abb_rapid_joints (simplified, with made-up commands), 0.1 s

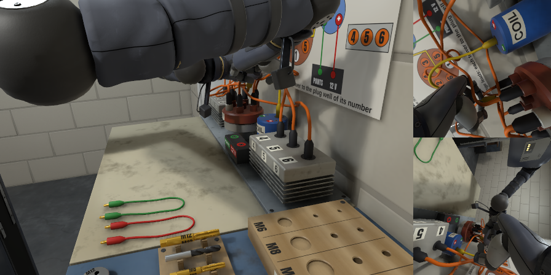R joints 59 45 -51 72 122 -82 -139, 595 -193 209, 49 58 -65, -76 65 0, 12, tips 17 28 106, 17 66 108, 6 44 74, -10 40 66, -21 39 60. L joints 55 -1 -77 73 -31 -89 10, 658 14 194, 54 82 -19, -84 53 -9, 0, tips 16 -38 105, 20 -54 108, 6 -45 63, -10 -43 56, -22 -42 51. Torso joints 786. Base. Camera 372 -721 321, 18 91 -37, 98 -21 -6
T_ROB_R: MoveAbsJ [59.2,44.7,-50.9,72.3,121.6,-82.5,-138.8], v10, fine, tool0;
T_ROB_R: g_MoveTo 12.1;
T_ROB_R: Set_thumb [16.9,27.9,106.0];
T_ROB_R: Set_index [17.3,66.4,107.6];
T_ROB_R: Set_middle [6.2,43.6,74.3];
T_ROB_R: Set_ring [-9.7,40.5,66.1];
T_ROB_R: Set_little [-21.4,39.1,59.6];
T_ROB_L: MoveAbsJ [55.2,-1.1,-76.9,73.1,-31.3,-89.3,9.7], v10, fine, tool0;
T_ROB_L: g_MoveTo 0.0;
T_ROB_L: Set_thumb [16.1,-38.3,105.3];
T_ROB_L: Set_index [19.6,-53.8,107.9];
T_ROB_L: Set_middle [6.4,-45.2,62.5];
T_ROB_L: Set_ring [-9.7,-43.0,55.7];
T_ROB_L: Set_little [-21.8,-41.7,50.6];
Set_torso [786.0];
Set_base [0.0,0.0,0.0];

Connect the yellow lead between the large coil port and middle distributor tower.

T_ROB_R: MoveAbsJ [59.3,44.6,-50.9,72.1,121.6,-82.6,-138.9], v10, fine, tool0;
T_ROB_R: g_MoveTo 12.7;
T_ROB_R: Set_thumb [17.1,27.3,106.2];
T_ROB_R: Set_index [16.9,66.8,107.5];
T_ROB_R: Set_middle [6.5,43.8,73.6];
T_ROB_R: Set_ring [-9.7,40.6,65.8];
T_ROB_R: Set_little [-21.2,39.4,59.5];
T_ROB_L: MoveAbsJ [54.1,-1.0,-77.5,72.4,-32.1,-89.0,10.7], v100, fine, tool0;
T_ROB_L: Set_thumb [20.1,-56.3,94.3];
T_ROB_L: Set_index [22.6,-35.8,94.9];
T_ROB_L: Set_middle [6.3,-45.3,62.0];
T_ROB_L: Set_ring [-10.3,-43.7,55.2];
T_ROB_L: Set_little [-22.2,-41.5,50.8];
